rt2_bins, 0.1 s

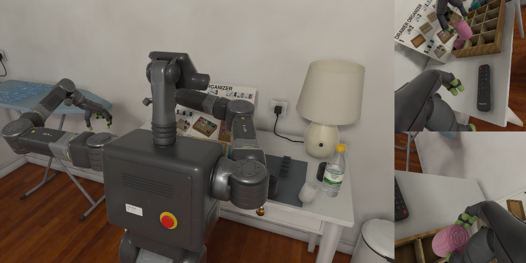R 491 264 159, 0 0 -100, 71 70 0, 45, tips 15 15 124, 23 75 125, 6 74 125, -10 43 56, -22 42 51. L 377 546 167, 0 0 -100, -64 77 0, 61, tips 15 -9 125, 24 -85 126, 6 -85 126, -10 -40 66, -21 -39 60. Camera -473 -321 738, 80 35 -48, 38 -92 -4

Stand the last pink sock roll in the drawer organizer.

0 128 128 125 128 128 128 176 128 128 128 128 128 128 128 128 128 128 128 128 128 128 128 128 128 128 128 128 128 91 128 128 128 128 128 128 128 128 128 128 128 128 128 128 128
